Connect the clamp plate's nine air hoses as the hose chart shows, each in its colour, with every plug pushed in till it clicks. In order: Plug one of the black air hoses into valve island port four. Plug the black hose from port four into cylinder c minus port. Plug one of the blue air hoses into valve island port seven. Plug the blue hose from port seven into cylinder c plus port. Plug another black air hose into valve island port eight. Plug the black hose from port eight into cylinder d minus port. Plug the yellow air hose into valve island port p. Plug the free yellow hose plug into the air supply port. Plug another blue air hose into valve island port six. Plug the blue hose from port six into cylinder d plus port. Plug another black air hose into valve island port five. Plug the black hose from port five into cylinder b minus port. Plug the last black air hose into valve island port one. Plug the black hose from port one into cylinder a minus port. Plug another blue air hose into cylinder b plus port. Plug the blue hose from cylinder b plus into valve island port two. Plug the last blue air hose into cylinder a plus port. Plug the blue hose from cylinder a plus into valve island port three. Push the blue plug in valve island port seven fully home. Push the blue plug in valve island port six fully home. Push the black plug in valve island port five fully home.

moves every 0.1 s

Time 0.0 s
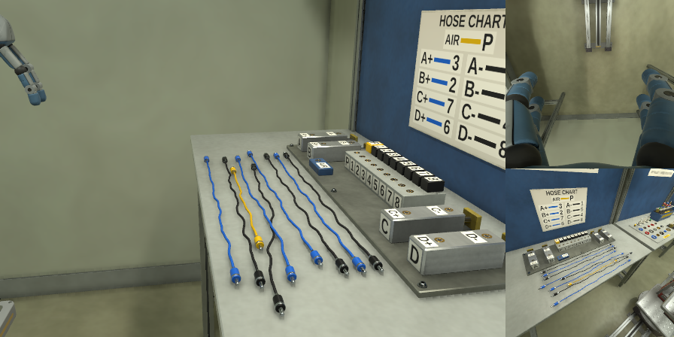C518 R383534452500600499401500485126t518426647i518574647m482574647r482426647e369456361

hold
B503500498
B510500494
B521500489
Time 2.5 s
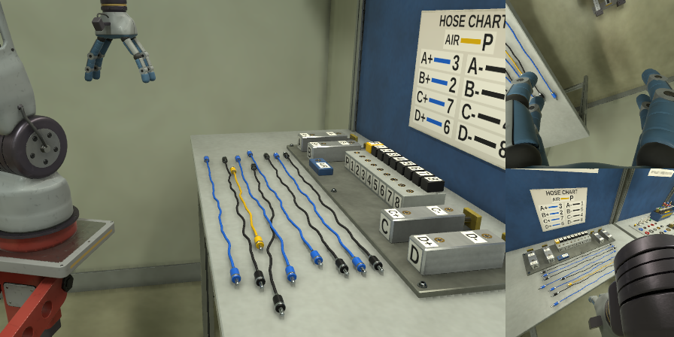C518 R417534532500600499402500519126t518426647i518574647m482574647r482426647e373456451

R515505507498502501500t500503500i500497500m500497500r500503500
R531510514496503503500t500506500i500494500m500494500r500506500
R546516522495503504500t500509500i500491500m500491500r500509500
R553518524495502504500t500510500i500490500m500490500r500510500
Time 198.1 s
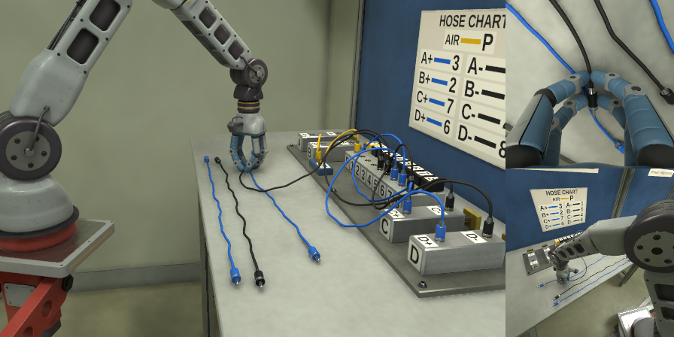C518 R495597547499600499413500550000t518493648i518509648m482516647r482491647e435475506

hold
hold
R501493500
R503480501499499499500
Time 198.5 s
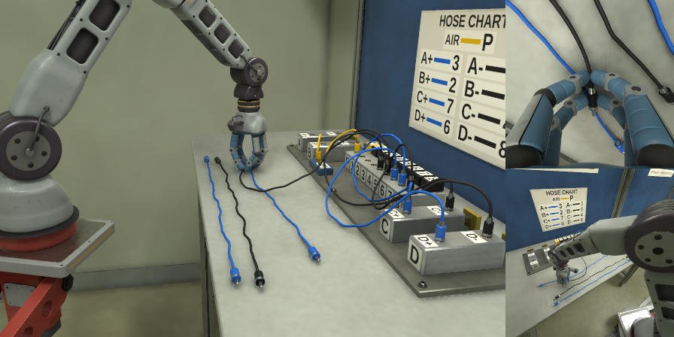C518 R495595547499600499413500550000t518493648i518509648m482516647r482491647e435475506

R507466504496492494500
R511459506491482488500
R516460509487476484500
R521466510484474483500
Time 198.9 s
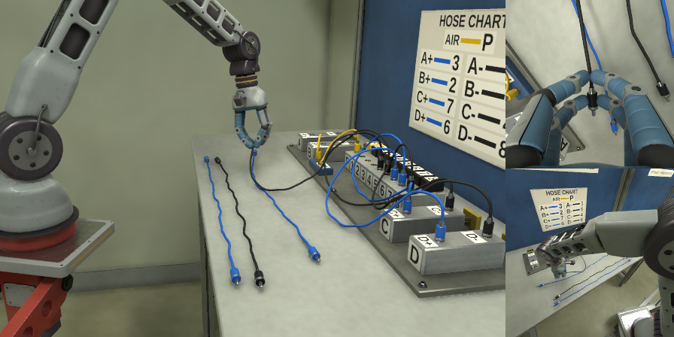C518 R502579550518597487405521524000t518493648i518509648m482516647r482491647e428470505

R526474512482474483500
R528481513480475484500
R529488514478477484500
R530492514476477484500
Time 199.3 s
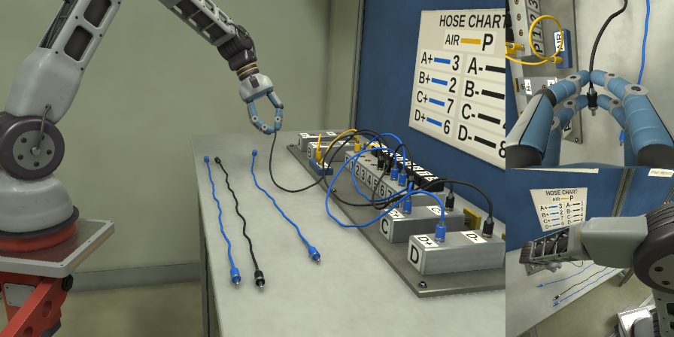C518 R514570555547584472412543481000t518494648i518508647m482516647r482491647e426473512

R531495513475478485500
R531496513475479485500
R531497513475479485500
R532497513474479485500
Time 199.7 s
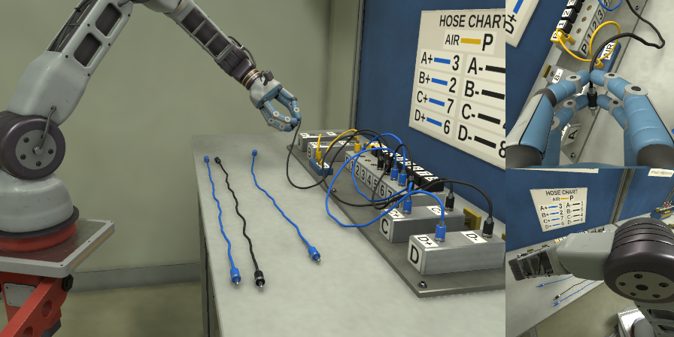C518 R528567560572560464433544440000t518494648i518508647m482516647r482491647e430479521

R533497512473480485500
R535497513473481484500
R539497513474481483500
R543499513474482483500
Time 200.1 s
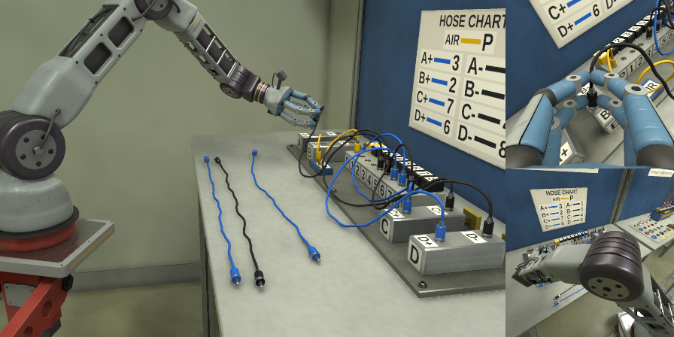C518 R544564566591528470462527412000t518494648i518508647m482516647r482491647e436488528

R549503509475484483500
R556510505477486484500
R550517499484490488500
R537522496492495494500
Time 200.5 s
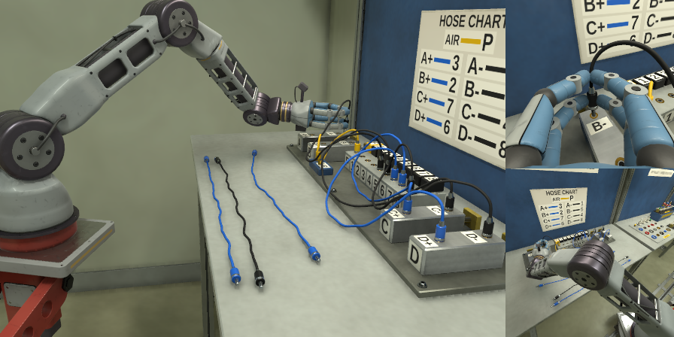C518 R565568568598503481481507402000t518494648i518508647m482516647r482491647e449503531

R521517496
R509510497
hold
hold
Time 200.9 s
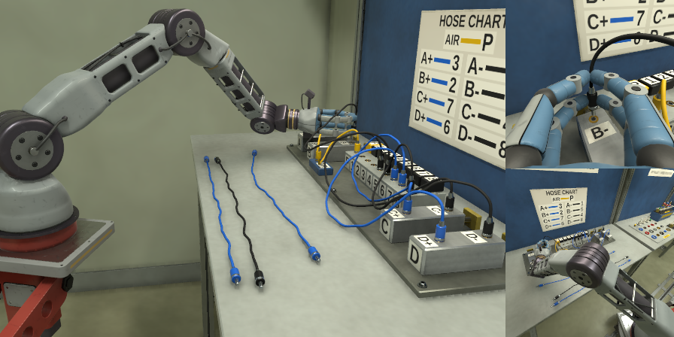C518 R569571568598503482482506402000t518494648i518508647m482516647r482491647e453508531

hold
hold
hold
hold
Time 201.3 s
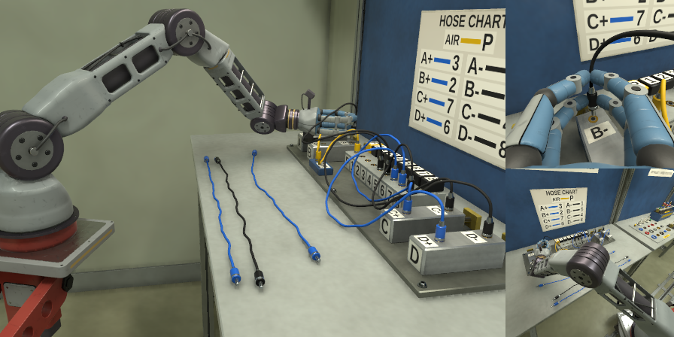C518 R569571567598503482482506402000t518494648i518508647m482516647r482491647e453508531

hold
R500503501
R500505502499500501500
R500505501
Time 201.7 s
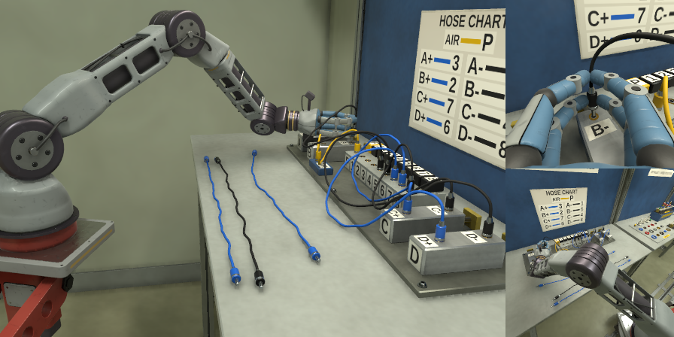C518 R569573568598503482482505402000t518494648i518508647m482516647r482491647e454509532

R500504500
R501504500
R501503500
R500503500
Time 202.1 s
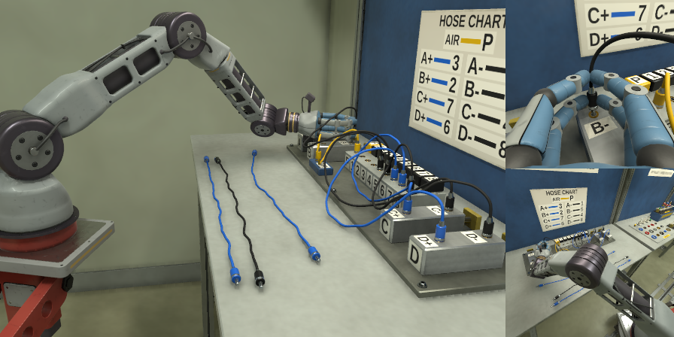C518 R569574568598503482482505402000t518494648i518508647m482516647r482491647e454510532

R499504500
R499504500
R498504500
R498506500
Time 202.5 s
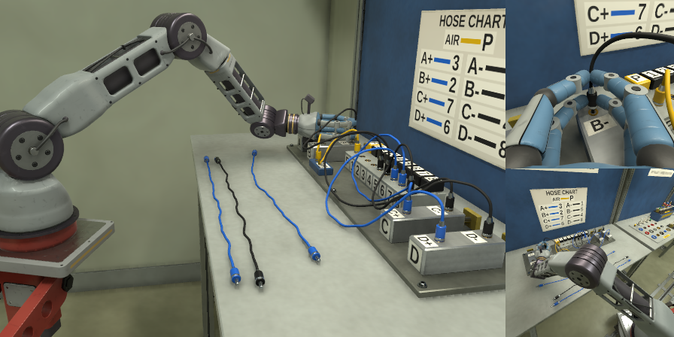C518 R568575568598503482482505402000t518494648i518508647m482516647r482491648e454511532

R498507500
R499507500
hold
hold
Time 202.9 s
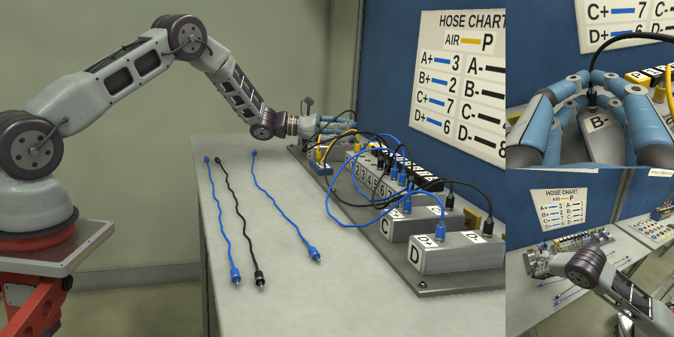C518 R568576568598503482482505402000t518494648i518508647m482516647r482491648e454511533

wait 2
R499504500t500521488i500472484m500472486r500529484
R499507500t500527482i500463475m500463478r500537475
R499509500t500528482r500538475
R499511500
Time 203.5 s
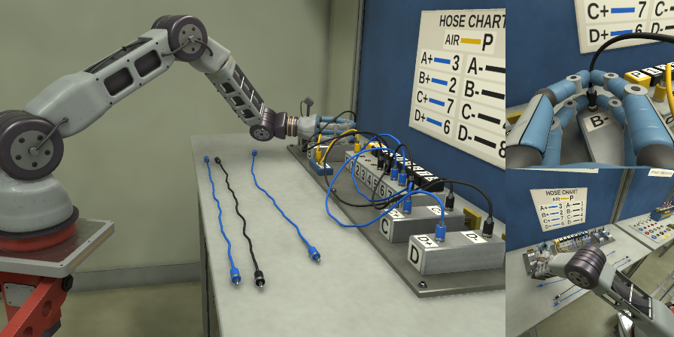C518 R568577568598502482482505402000t518495647i518507647m482515647r482491647e455512533

R500512500m500463478
R500510500
hold
hold
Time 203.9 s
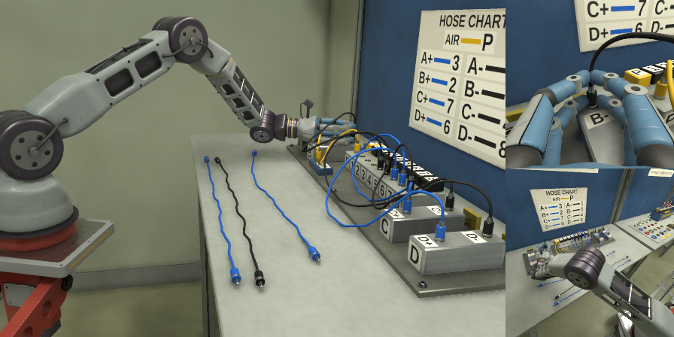C518 R568578568598502482482505402000t518495647i518507647m482515647r482491647e455513533

R500505500
R500501500t500522486i500469480m500468482r500532480
R500501500500500501500t500507494i500487492m500483492r500514491
R497500500t500492498i500506499m500499499r500496498
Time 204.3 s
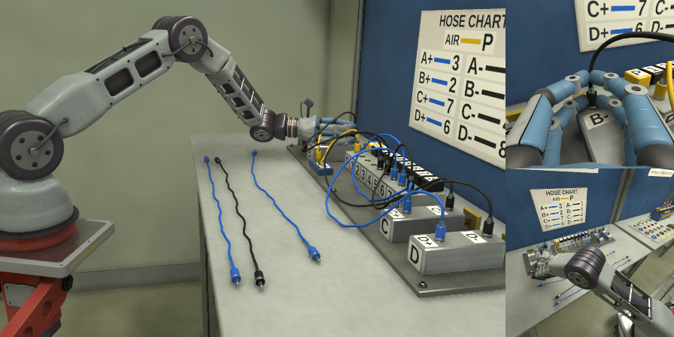C518 R568577568598503482482505402000t518493647i518507646m482515647r482490647e455512533

R484496503t500488499i500511500m500503500r500491499
R468489507t500488500i500513501r500491500
R455478509t500493501i500509501r500493501
R450469507t500498500i500503500r500498500
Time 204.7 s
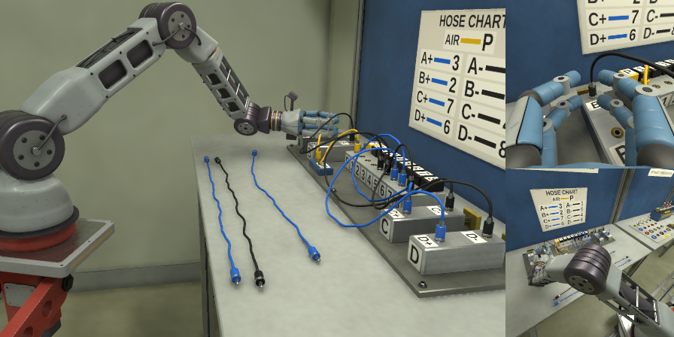C518 R554571571598503482482505402021t518481646i518519646m482517647r482482646e448505534

R452465493504503502500t500501500
R458467476508506504500t500501500i500499500
R469477457514511505500
R477488445518515506500
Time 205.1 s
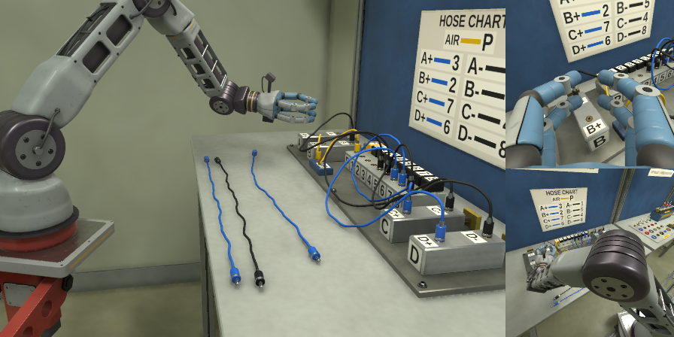C518 R538560558596511473472518406020t518482646i518518646m482518647r482482646e435487528

R484495438522519505500
R486496437525522504500
R487498438526524503500
R487497441527525501500
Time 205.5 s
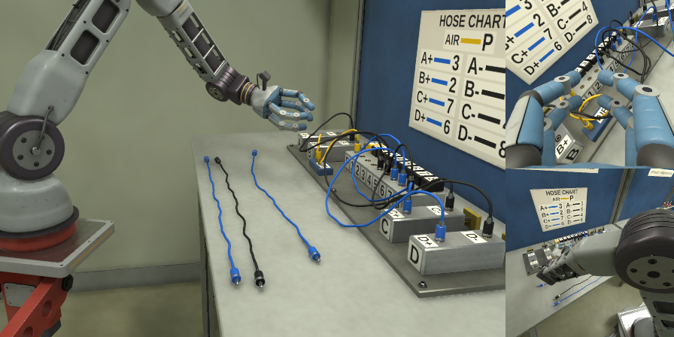C518 R531559532584529453445545430020t518482646i518518646m482518647r482482646e430477516

R489497445527525500500
R490497448526526499500
R491498451525526497500
R491499453524527496500
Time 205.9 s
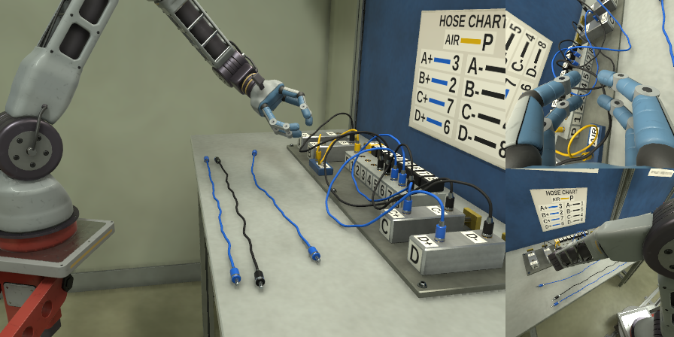C518 R526559510565547440429566474020t518482646i518518646m482518647r482482646e428470505

R491499455524527495500
R492500456523527495500
R492501457522528495500
R492502458521529495500
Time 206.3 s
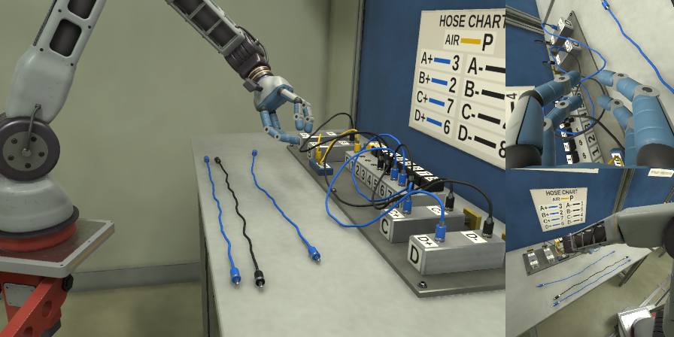C518 R522560492544563436435572526020t518482646i518518646m482518647r482482646e427466495

R492503458520529494500
R492505458519529493500
R492505459518530493500
R493506460518530494500
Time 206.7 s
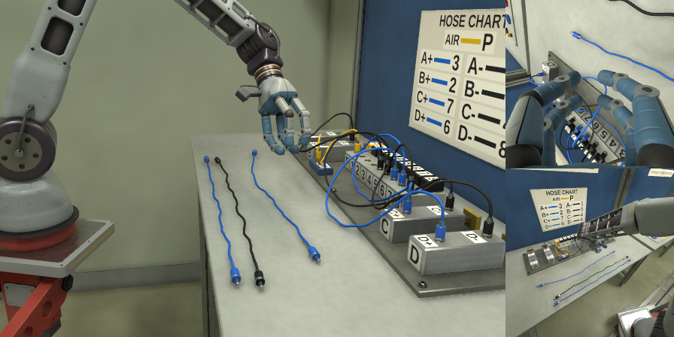C518 R518562474525577441463564567020t518482646i518518646m482518647r482482646e427464486

R493506460517530493500
R493505459516531493500
R492505459515531493500
R492506459515531493500
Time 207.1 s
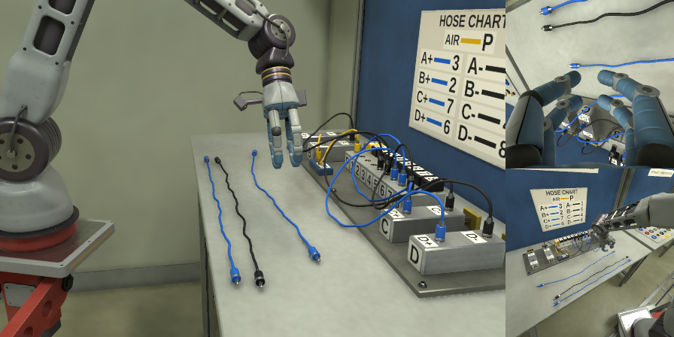C518 R514565458510588453505547588020t518482646i518518646m482518647r482482646e427464477

R491506459514532493500
R492506458513532493500
R492506458512532493500
R491507457512532493500
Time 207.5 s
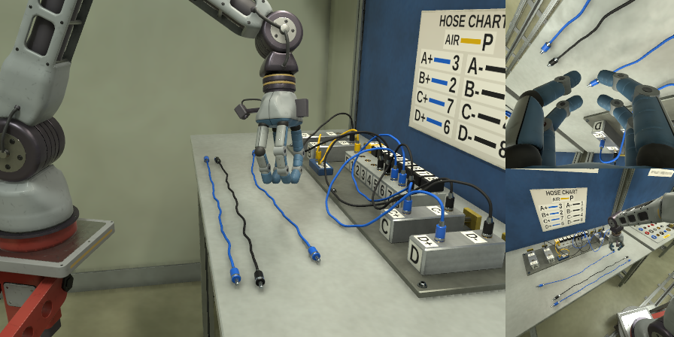C518 R510568441501595468550527582020t518482646i518518646m482518647r482482646e427463468

R491507456512533493500
R490507455512533494500
R490507454511533494500
R489509452510533494500
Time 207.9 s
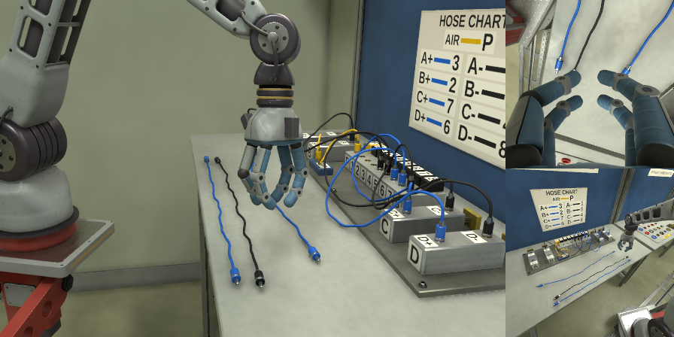C518 R506571422498599485585509552020t518482646i518518646m482518647r482482646e427464458

R489514450510533495500
R489519451510532496500
R491524461507525498500
R493525473505516499500
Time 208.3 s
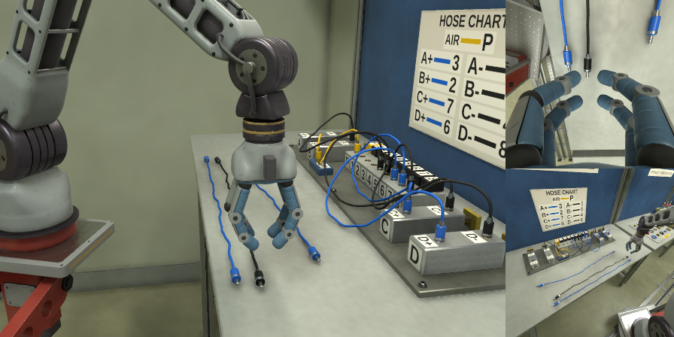C518 R502580405500600498599501514020t518482646i518518646m482518647r482482646e430468445

R497517486503508499500
hold
hold
hold
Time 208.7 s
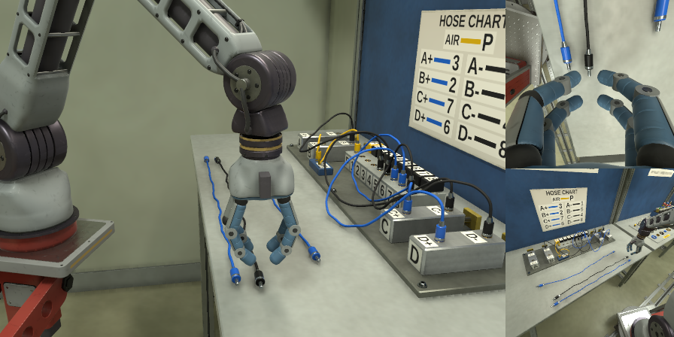C518 R501583403500600500600500510020t518482646i518518646m482518647r482482646e432470442

R499508510500498500500
R498516520
R497523524501498501500
R498525521501498501500
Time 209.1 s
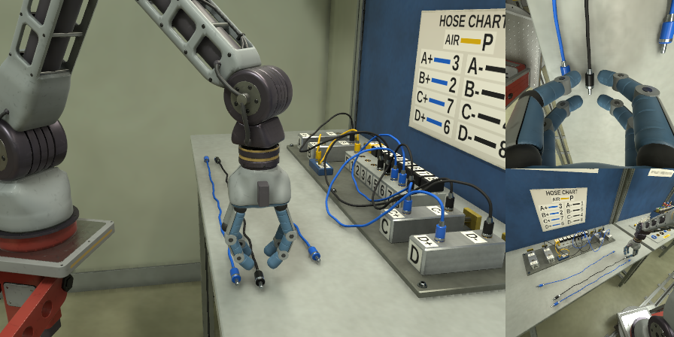C518 R500590410500600501599500512020t518482646i518518646m482518647r482482646e433470444

R499526513
R499522506
R499514501
R500505500
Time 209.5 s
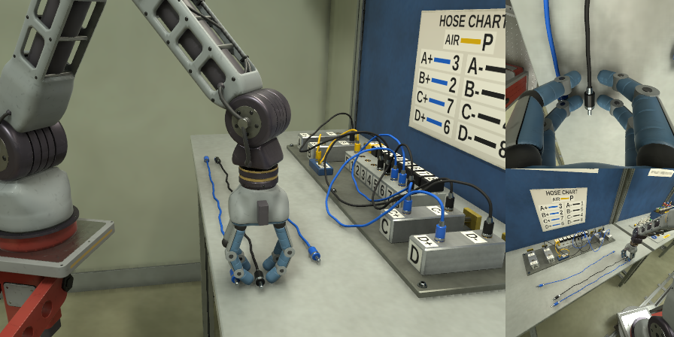C518 R500597413500600501599500513020t518482646i518518646m482517646r482482646e437472443

Rt500501500i500499500m500499500
Rt500504500i500496500m500496500r500504500
hold
Rt500504500i500496500m500496500
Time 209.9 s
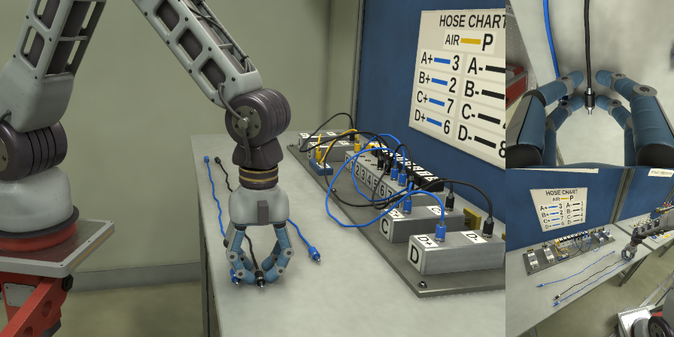C518 R500597413500600501599500513013t518486646i518515646m482515646r482485646e437472443

Rt500504500i500496500m500496500r500504500
Rt500504500i500496500m500496500r500499500
Rt500504500i500496500m500501500
Rt500504500i500495500r500499500
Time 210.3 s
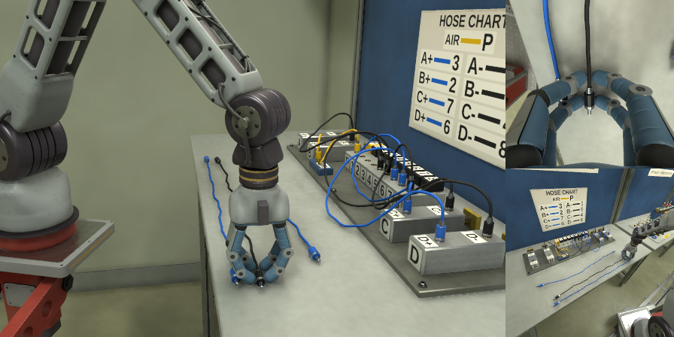C518 R500597413500600501599500513004t518490646i518510646m482514646r482484646e437472443

Rt500504500i500495500
Rt500504500i500495500r500499500
Rt500505500i500494500
Rt500506499
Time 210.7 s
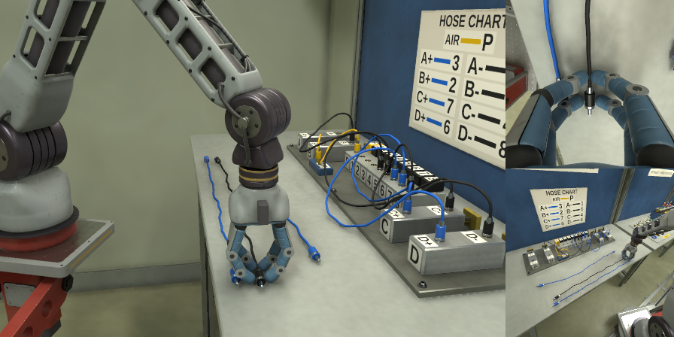C518 R500597413500600501599500513002t518491648i518509648m482515646r482484646e437472443

Rt500503499i500496498m500498500r500501500
Rt500508496i500489495m500491497r500509498
Rt500513494i500482492m500485495r500515495
Rt500514493i500480490m500484493r500516494
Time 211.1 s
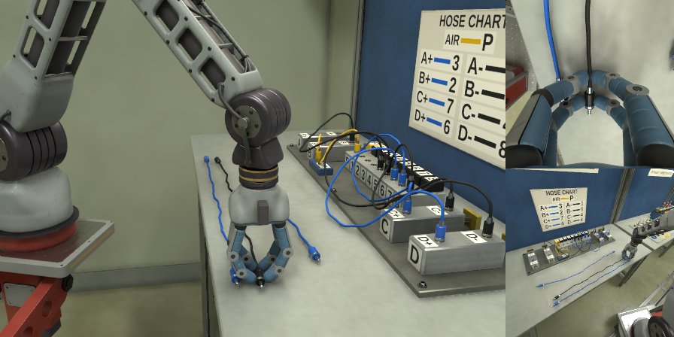C518 R500597413500600501599500513001t518492647i518509647m482512646r482486646e437472443

hold
hold
R499501500
hold
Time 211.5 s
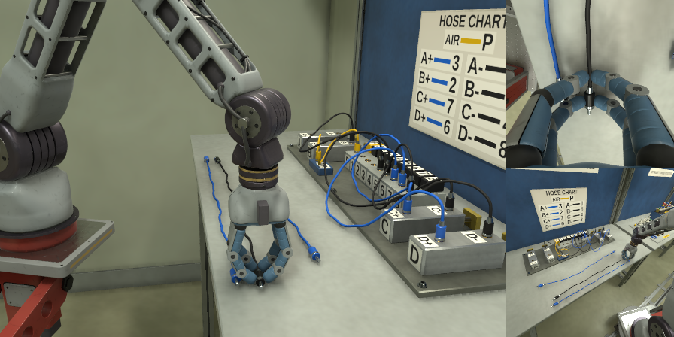C518 R500597413500600501599500513001t518492647i518509647m482512646r482487646e437472443

hold
R500492501
R500481503500500499500
R501468505502503496500
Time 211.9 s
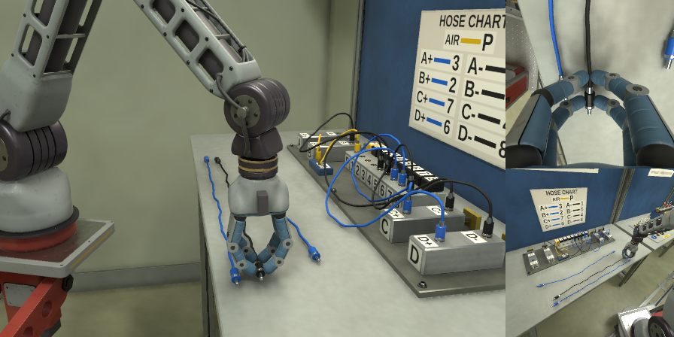C518 R500592413501600501599499513001t518492647i518509647m482512646r482487646e435471445

R502461509505506493500
R504454518509508489500
R506453529513509486500
R509459541517509486500
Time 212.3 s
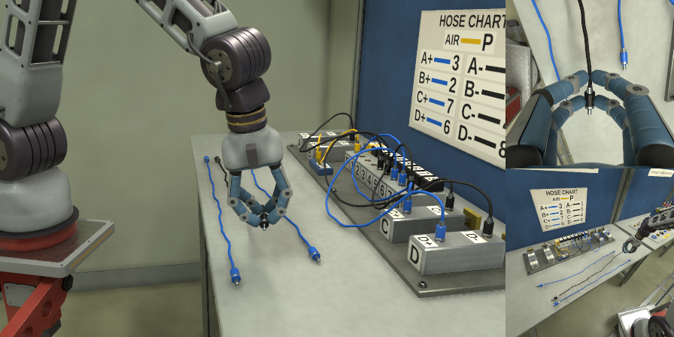C518 R503573423518597515598482499001t518492647i518509647m482512646r482487646e422463450

R513468551521508487500
R515475557524508488500
R515478558527509489500
R515480558528509490500
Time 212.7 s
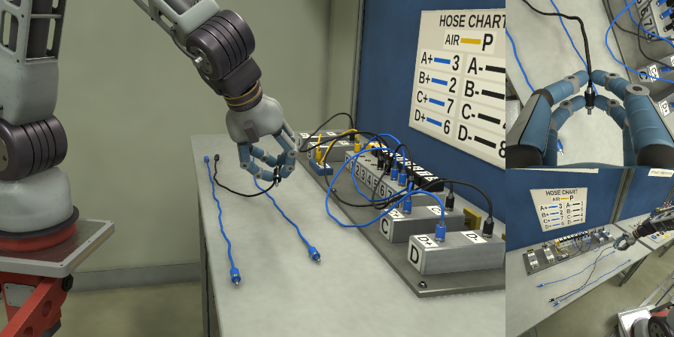C518 R509562447537583542593470478001t518492647i518509647m482512646r482487646e415460455

R515480558529509490500
R515480559529510490500
R515481559529510490500
R518483559528509491500
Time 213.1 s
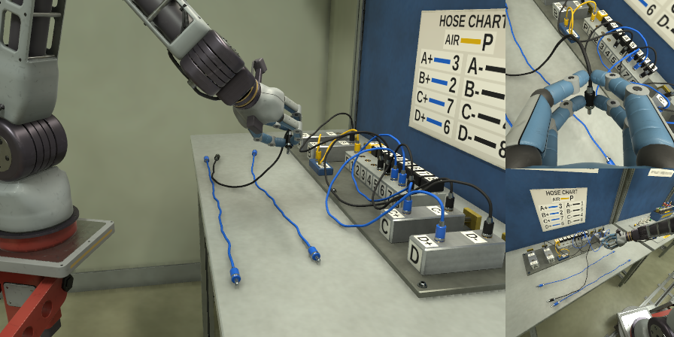C518 R516553473554555564584472453001t518492647i518509647m482512646r482487646e413459458

R522485558526509492500
R528489557524508493500
R534494555522508494500t500510496i500485494m500491497r500509497
R539498553520508495500t500508497i500488496m500494498r500506498
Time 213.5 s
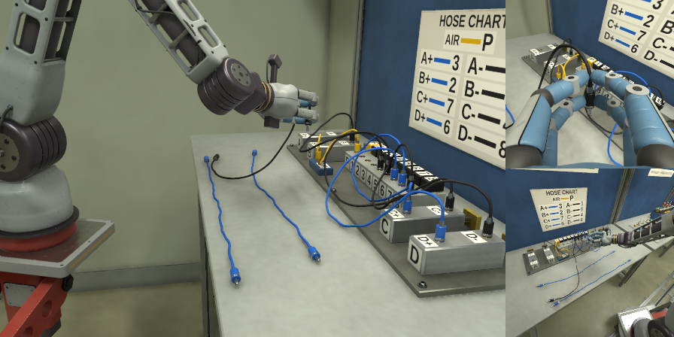C518 R529548496566528570575483436001t518492647i518509647m482512646r482487646e422461462

R541500552518508495500
R543502551516508494500i500488495m500493497
R544503550514507494500t500509496
R544507549512506495500
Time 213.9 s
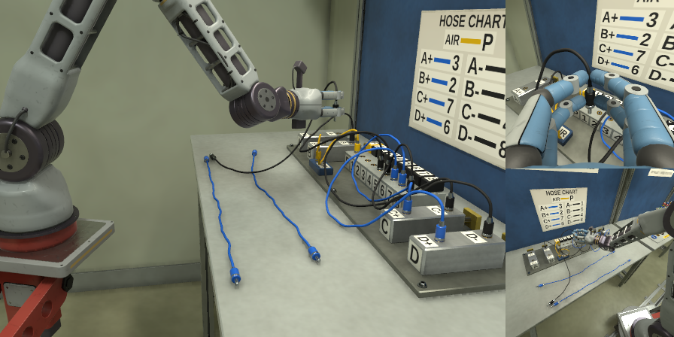C518 R547547516574508566567492426001t518491648i518509648m482513646r482487646e438469471

R544514546509506496500
R542527537505504497500
R537538526
R528543516
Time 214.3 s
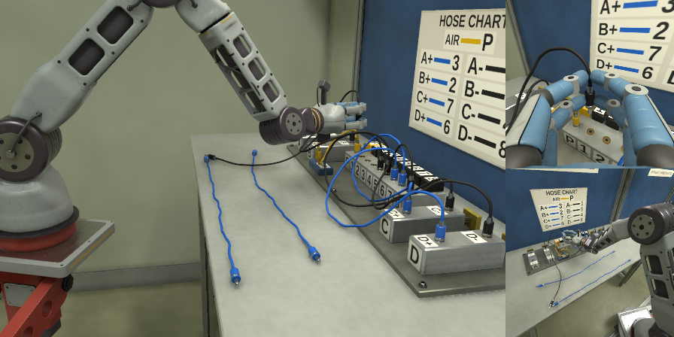C518 R564559530577501563563495423001t518491648i518509648m482513646r482487646e455482480

R517542509
R509535504
R505526502
R502513501
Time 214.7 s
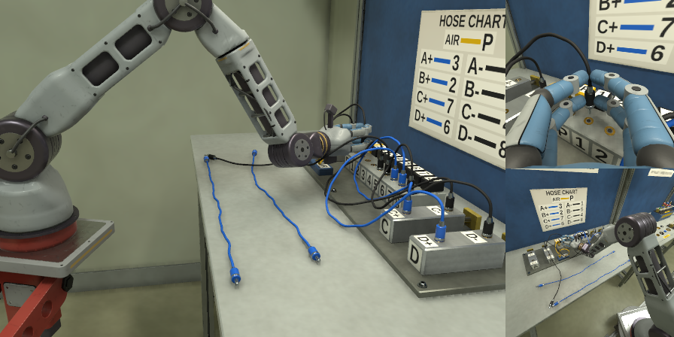C518 R568571531577501563563495423001t518491648i518509648m482512646r482487646e465493483

R500505500
hold
hold
hold
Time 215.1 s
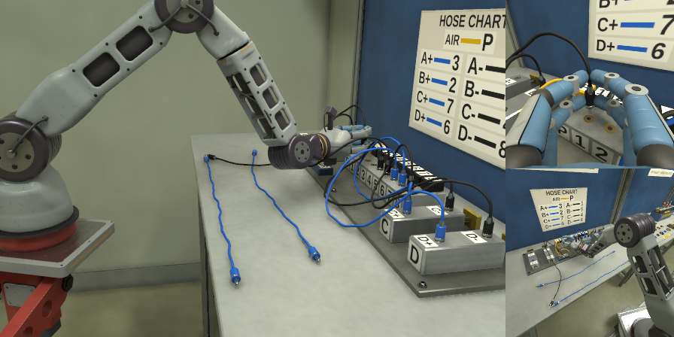C518 R568572531578501563563495423001t518491648i518509648m482512646r482487646e466494483

hold
hold
hold
hold
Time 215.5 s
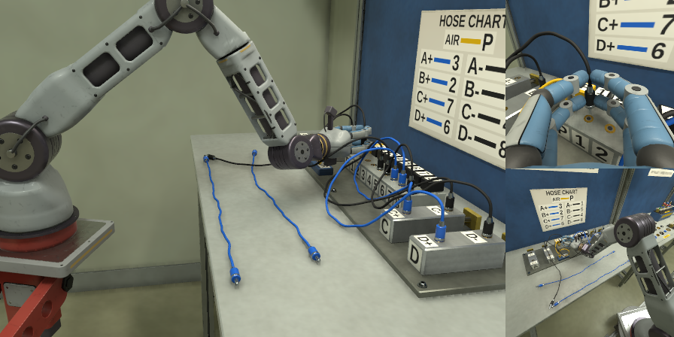C518 R568572531577501563563495423001t518491648i518509648m482512646r482487646e466494483

hold
R499503500501500501500
R499506500
R499507500500500501500
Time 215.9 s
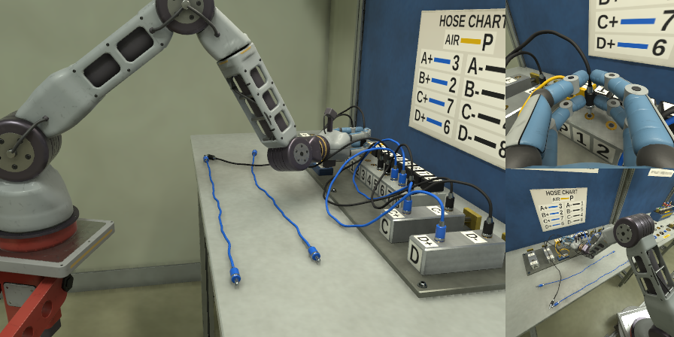C518 R567573531578501563563496423001t518492648i518509648m482512646r482487646e466494483

R500505500
R500504500
R501504500
R500503500
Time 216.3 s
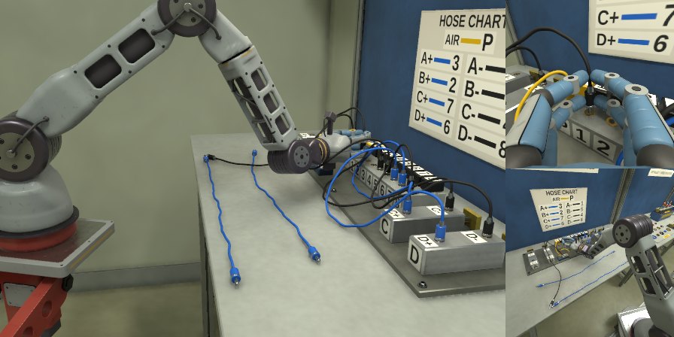C518 R568575531578502563563496423001t518492648i518509648m482512646r482487646e467496483

R500503500
hold
hold
hold
R499502500
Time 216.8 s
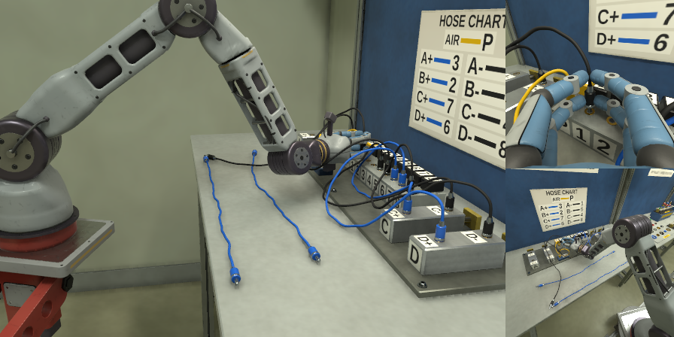C518 R567575531578502563563496423001t518492648i518509648m482512646r482487646e467496483

R499504499
R500506499
R500508500
R500510500
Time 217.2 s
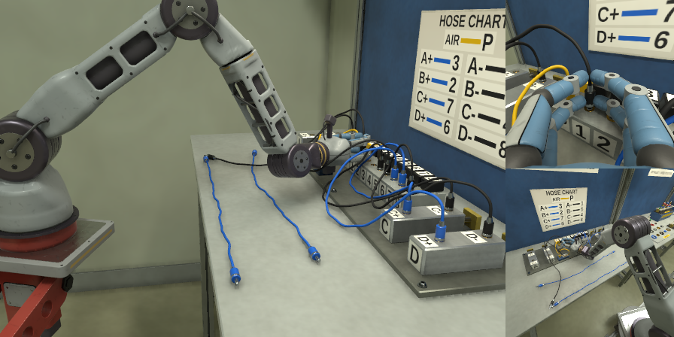C518 R567577531578501563563496423001t518492648i518509648m482512646r482487646e468497483

R500510500
R500511500
R499512500500500501500
hold
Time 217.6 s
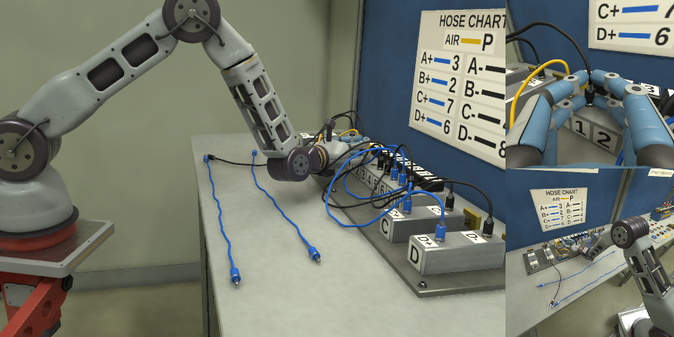C518 R567579531578501563563495423001t518492648i518509648m482512645r482487646e469498483

hold
R500508501
hold
hold
R500504500t500507496i500490495m500495498r500505498
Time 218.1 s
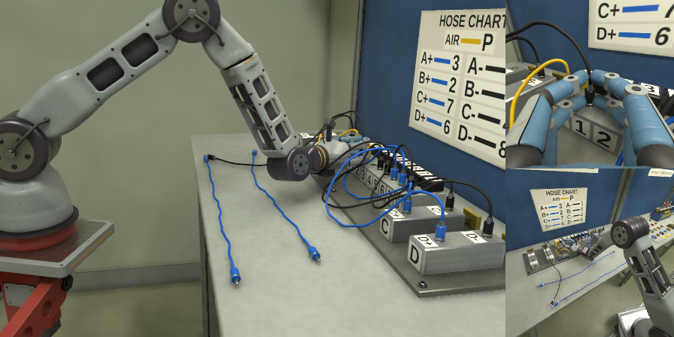C518 R567579531578502563563495422001t518492648i518509648m482512645r482487646e469498483

R500501500t500501498i500498497m500499500r500501499
R500500500t500493499i500506499m500504501r500497501
R498500499t500491500i500509500m500506501r500495501
R488496490t500491500i500510500m500506501r500495501
